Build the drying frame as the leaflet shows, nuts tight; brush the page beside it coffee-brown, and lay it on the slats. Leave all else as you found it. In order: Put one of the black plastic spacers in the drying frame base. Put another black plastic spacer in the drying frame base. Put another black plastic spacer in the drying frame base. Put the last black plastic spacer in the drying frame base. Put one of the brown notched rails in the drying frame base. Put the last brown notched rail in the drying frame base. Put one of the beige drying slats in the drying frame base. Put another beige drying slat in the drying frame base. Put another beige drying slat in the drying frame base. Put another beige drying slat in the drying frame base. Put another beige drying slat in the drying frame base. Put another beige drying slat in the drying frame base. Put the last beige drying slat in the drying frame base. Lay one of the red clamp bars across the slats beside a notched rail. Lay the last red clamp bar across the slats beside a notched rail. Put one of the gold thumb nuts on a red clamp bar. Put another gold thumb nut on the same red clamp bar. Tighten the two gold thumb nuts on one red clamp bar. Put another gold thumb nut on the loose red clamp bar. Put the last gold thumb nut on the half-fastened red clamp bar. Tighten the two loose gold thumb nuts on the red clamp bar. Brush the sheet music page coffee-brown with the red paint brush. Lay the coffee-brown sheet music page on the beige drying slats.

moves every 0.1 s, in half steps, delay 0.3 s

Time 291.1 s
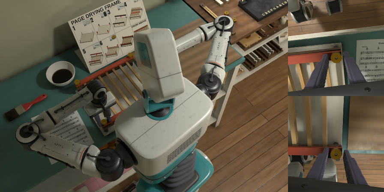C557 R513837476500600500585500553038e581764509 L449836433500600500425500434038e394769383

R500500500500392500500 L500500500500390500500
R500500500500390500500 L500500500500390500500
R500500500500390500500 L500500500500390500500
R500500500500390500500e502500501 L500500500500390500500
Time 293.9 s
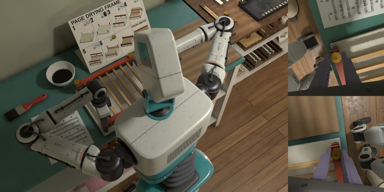C557 R513837476500600499526499404025e581764509 L449836433500600499459501591027e394769383

R500500500501588498500 L500500500500588500500
R500500500501606498500 L500500500500606500500
R500500500500610500500e500498500 L500500500500610500500e497498501
R500500500500610500500 L499500502500610500500
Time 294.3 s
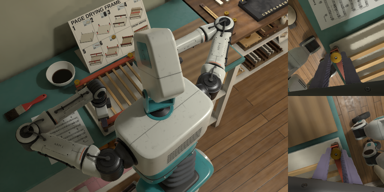C557 R513837476500600499502499400025e581765509 L449836433500600499482501598027e394770383

R500500500500610500500 L499500502501610498500
R500500500500612500500e500496500 L499500502501610498500e497498501
R500500500500612500500 L499500502500610500500
R500500500500612500500 L501500503500610500500
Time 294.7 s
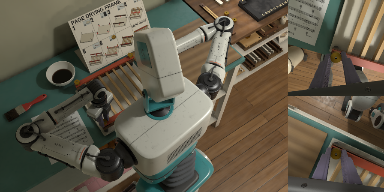C557 R513837476500600500429500430025e581765509 L449836433500600500560500580027e394770383

R500500500500604500500 L501500503500604500500
R500500500500566500500 L502500501500566500500
hold
R500500500500506500500
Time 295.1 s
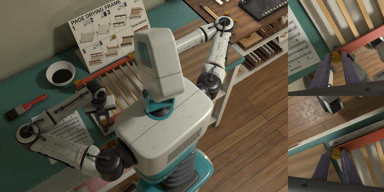C557 R513837476500600500400500505025e581765509 L449836433500600499599500511026e394770382

hold
hold
hold
hold
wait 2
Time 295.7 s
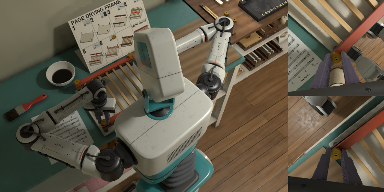C557 R513837476500600500403500524025e581765509 L449836433500600499600500492025e394770383

hold
R500502500500548500500e500494500 L501500498501546498500e499494497
R500502500500594500500 L501500498501592498500
R500502500500610500500 L501500498500610500500
R502502501500612500500 L500500500500612500500
R502500501500614500500e503498499 L500500500500612500500
R500500500500606500500 L500500500500606500500
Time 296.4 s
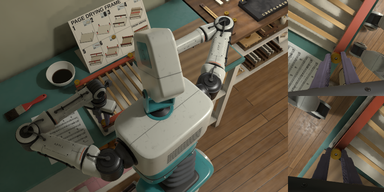C557 R513837476500600500416500554025e581764509 L449836433500600500592500460025e394769382

R500500500500566500500 L500500500500568500500
R500500500500524500500 L500500500500526500500
hold
hold
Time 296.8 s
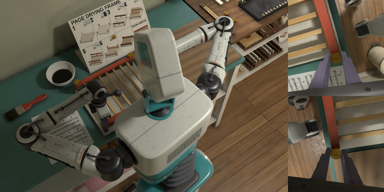C557 R513837476500600500481500598026e581765509 L449836433500600500535500406028e394770383

hold
hold
hold
L500502500
hold
hold
R500500500500502500516 L500502500500500500515
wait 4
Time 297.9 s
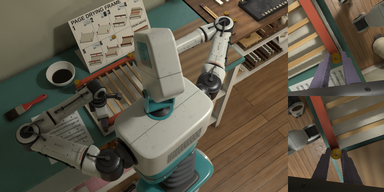C557 R513837476500600500491500600026e581765509 L449836433500600499524499403027e394770383

hold
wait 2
R500488500 L500486500
R500472500 L500470500
R500450500e501490498 L500450500e500466500
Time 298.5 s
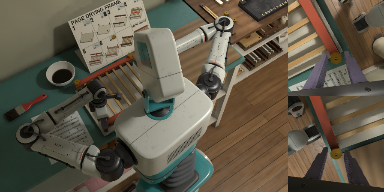C557 R513837476500600500492500600042e581765509 L449837433500600499524499403042e394770383

R500436500e502468497 L500436500
R500444500 L500444500
R500462500 L500464500500506500500
R500482500 L499484502500536500500
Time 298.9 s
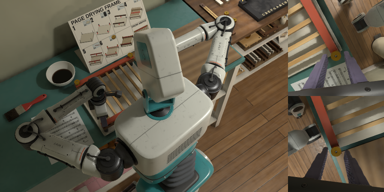C557 R513831476500600500492500600042e581763508 L449830433500600500524500403042e394766383

L499494502500570500500
L500500500500584500500
L500500500500586500500
L500500500500588500500
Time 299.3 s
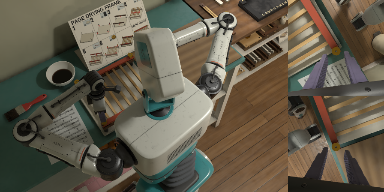C557 R514822476500600500492500600042e582758508 L449822433500600500513500401042e394762383

L500500500500582500500
L500500500500552500500
hold
hold
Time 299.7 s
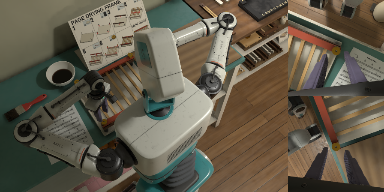C557 R514822476500600500492500600042e581758508 L449821433500600500451500413042e394764383

hold
B500500503
B500500510
B500500521
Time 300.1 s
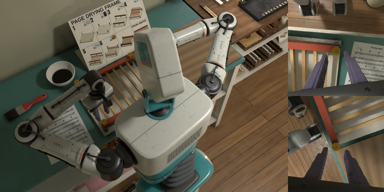C557 R514822476500600500492500600042e581758508 L449821433500600500432500427042e394765383

R497500501 B500500533
B500500543
R498500499 L499500497 B500500552
B500500560
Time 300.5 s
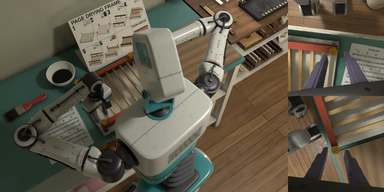C557 R510822476500600500487500599042e578758510 L447821430500600500435500424042e394765379

B500500567
B500500572
B500500576
R498500499 B500500578
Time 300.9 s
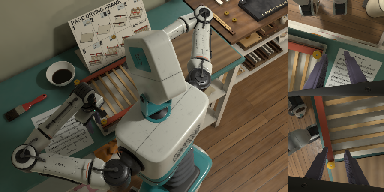C557 R495822473500600500471500596042e558758517 L441821417500600500449500414042e397765360

B500500578
R500500500 L498502499 B500500577
B500500574
L500500500 B500500570
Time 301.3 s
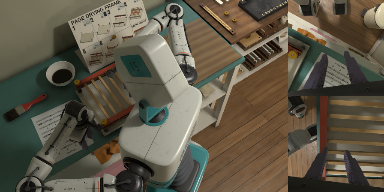C557 R475822464500600500450500586042e527758522 L435821398500600500470500405042e406765333

B500500564
B500500556
B500500547
B500500538
